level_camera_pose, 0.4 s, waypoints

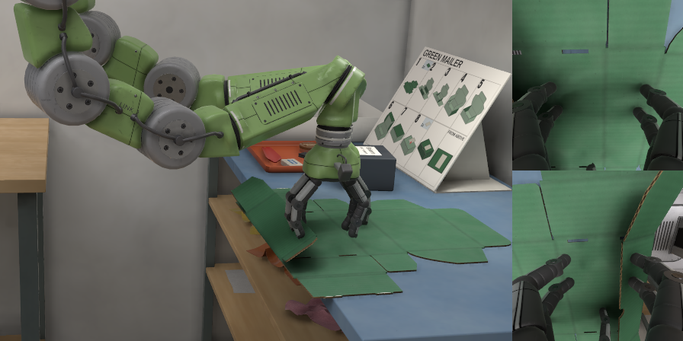R 146 488 1402, 0 100 1, -97 0 -23, 78, tips 19 -43 147, 18 51 145, -18 52 145, -18 -43 147. L 167 513 1542, 0 100 -1, 98 0 22, 111, tips 18 64 146, 18 -63 147, -18 -59 148, -18 61 147. Base. Camera 531, 1 27 96, 100 -5 0
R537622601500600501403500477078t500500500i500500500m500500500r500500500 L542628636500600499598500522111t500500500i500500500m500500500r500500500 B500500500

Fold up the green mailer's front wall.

R534621600503600501402504478051i500472500m500469499 L542631636500600500598500522112i500499500m500491498r500503500
